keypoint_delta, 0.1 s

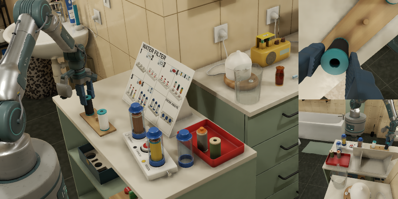R -395 972 1710, 0 100 1, -51 0 -86, 41. Base. Camera 1838, -5 50 86, 100 10 0

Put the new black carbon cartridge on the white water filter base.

R499492501481500466521499534
